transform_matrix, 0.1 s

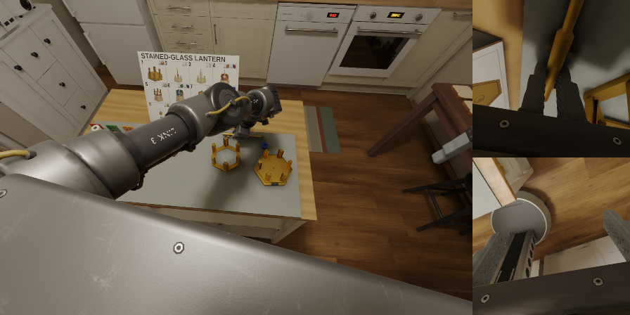R 404 -378 398, 0 0 -100, 0 -100 0, 110. L 626 160 31, 10 39 -91, -97 -16 -17, 13. Base. Head 15 59. Camera 115 17 717, 49 13 -86, 26 -97 0
right matrix: 1.000 -0.001 0.000 0.404 -0.001 -1.000 -0.001 -0.378 0.000 0.001 -1.000 0.398; gripper: 0.110
left matrix: 0.217 -0.971 0.096 0.626 -0.904 -0.163 0.394 0.160 -0.368 -0.173 -0.914 0.031; gripper: 0.013
base: 0.000 0.000 0.000
head: 0.260 1.033

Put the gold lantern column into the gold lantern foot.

right matrix: 1.000 -0.001 0.000 0.404 -0.001 -1.000 -0.001 -0.377 0.000 0.001 -1.000 0.398
left matrix: 0.217 -0.971 0.097 0.626 -0.904 -0.162 0.394 0.161 -0.367 -0.174 -0.914 0.039; gripper: 0.000
base: 0.000 0.000 -0.001
head: 0.258 1.033
